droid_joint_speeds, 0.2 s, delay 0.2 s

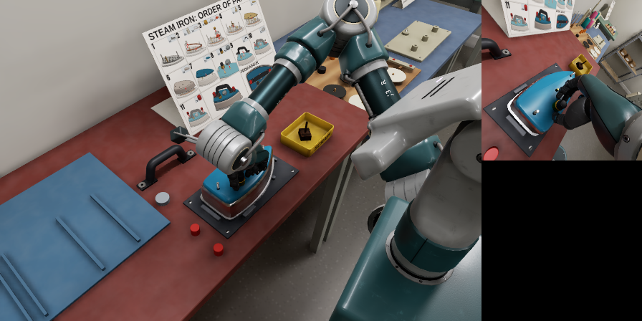R joints 126 31 -117 124 -78 103 -17, 405 -130 95, 0 1 -100, 17 -98 -1, 30, tips 15 24 125, 24 69 125, 6 69 125, -10 40 66, -21 39 60. Torso joints 552. Base. Camera 113 308 707, 38 -57 -72, -83 -56 0

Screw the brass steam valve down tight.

[0.07, 0.17, 0.00, 0.26, -0.37, -0.17, -0.57, 0.69, 0.000, 0.000, 0.000, 0.000, 0.000, 0.000, 0.000, 0.000, 0.000, 0.000, 0.000, 0.000, 0.000, 0.000, 0.000, 0.001, 0.000, 0.000, 0.00]
